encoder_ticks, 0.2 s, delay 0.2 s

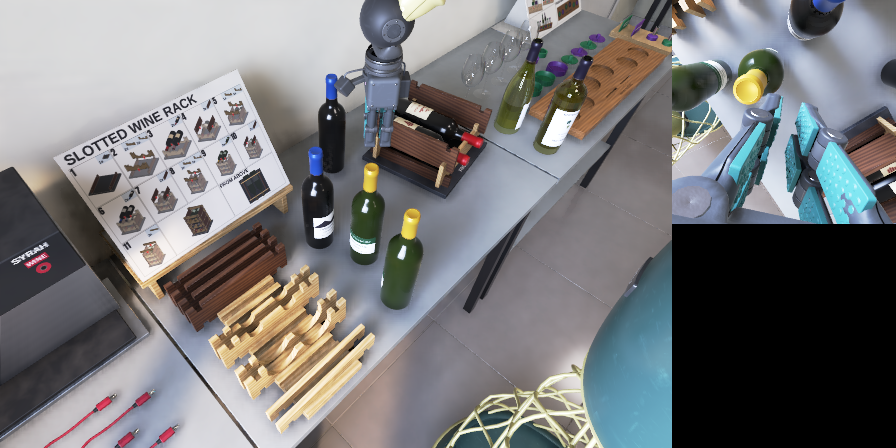R joints 136 16 33 110 -48 -48 8, 687 -67 1150, 0 -1 -100, 71 -71 0, 16. Torso joints 796. Base. Camera 276 491 1708, 43 -46 -77, -73 -68 0
3598,2229,2428,3295,1501,1502,2144,16,796,0,0,2048

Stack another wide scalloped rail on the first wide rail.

3572,2155,2498,3286,1500,1511,2127,16,795,0,0,2048
